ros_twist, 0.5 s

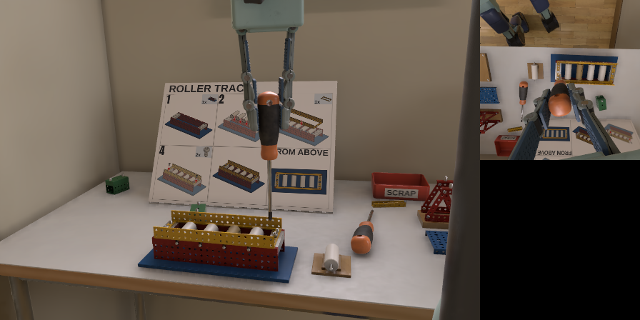R 391 106 249, 3 -2 -100, 16 99 -1, 31. Base. Camera -208 274 347, 95 -19 -26, -21 -98 -3

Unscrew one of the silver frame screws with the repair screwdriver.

twist: {linear: {x: 0.027, y: 0.062, z: 0.011}, angular: {x: 0.07, y: -0.06, z: -1.77}}
gripper: {position: 0.022}
cmd_vel: {linear: {x: 0.000, y: 0.000}, angular: {z: 0.000}}
